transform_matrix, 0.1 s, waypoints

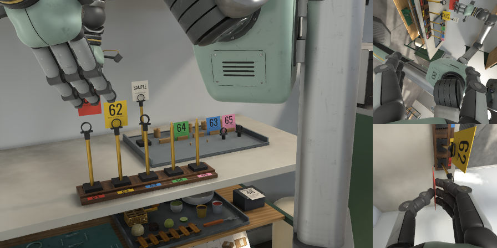R 574 -183 310, 7 16 -99, -68 73 7, 0, tips 0 -8 145, 23 7 146, 0 6 147, -23 5 147. L 207 367 495, 11 -88 -47, 24 -44 87, 126, tips 0 76 145, 23 -74 147, 0 -74 147, -23 -74 147. Base. Camera -89 827 527, 32 -91 -27, -95 -32 -3
right matrix: -0.731 -0.678 0.072 0.574 -0.663 0.732 0.156 -0.183 -0.158 0.066 -0.985 0.310; gripper: 0.000; thumb: 0.000 -0.008 0.145; index: 0.023 0.007 0.146; middle: 0.000 0.006 0.147; ring: -0.023 0.005 0.147
left matrix: 0.965 0.238 0.108 0.207 0.206 -0.438 -0.875 0.367 -0.161 0.867 -0.471 0.495; gripper: 0.126; thumb: 0.000 0.076 0.145; index: 0.023 -0.074 0.147; middle: 0.000 -0.074 0.147; ring: -0.023 -0.074 0.147
base: 0.000 0.000 0.000

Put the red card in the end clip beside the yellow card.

right matrix: -0.712 -0.695 0.101 0.569 -0.684 0.719 0.121 -0.152 -0.157 0.017 -0.987 0.315; thumb: 0.000 0.003 0.140; index: 0.023 0.003 0.144; middle: 0.000 -0.002 0.143; ring: -0.023 -0.001 0.144
left matrix: 0.964 0.240 0.111 0.206 0.211 -0.448 -0.869 0.367 -0.159 0.861 -0.483 0.495
base: 0.000 0.001 0.000
